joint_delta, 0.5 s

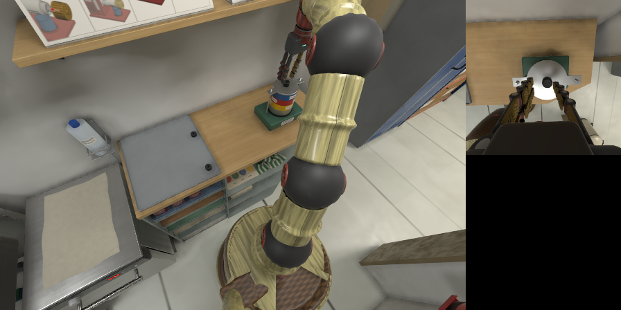R joints 37 23 10 71 3 72 -40, 581 -397 258, 8 0 -100, 3 -100 0, 45. Torso joints 178. Base. Camera 39 154 775, 47 -24 -85, -46 -89 0

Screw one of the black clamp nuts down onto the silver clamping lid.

R415395534614486455467500 B500500500
